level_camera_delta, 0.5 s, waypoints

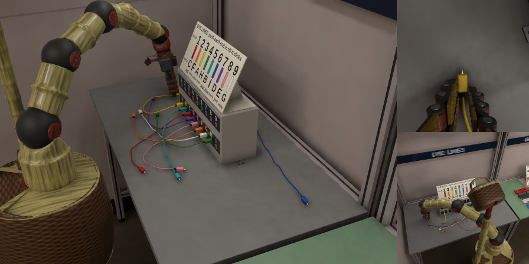R -137 861 1763, 17 99 1, 5 0 -100, 13. Base. Camera 1737, -1 52 85, 100 3 0

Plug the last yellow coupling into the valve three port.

R463430484500496500487 B500500500
